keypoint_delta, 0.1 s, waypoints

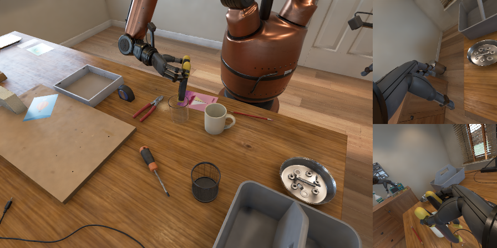R -21 359 586, 97 24 2, 2 0 -100, 50, tips 11 6 105, 17 68 106, 3 69 105, -10 70 102. L 478 327 422, 0 100 0, -25 0 97, 81, tips 13 10 103, 18 -89 104, 3 -89 105, -11 -90 102. Camera 1359, -4 73 68, 100 5 0

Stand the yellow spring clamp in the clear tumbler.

R491503506503495481499496508t501526496i500487498m500492499r501494499 L501500500
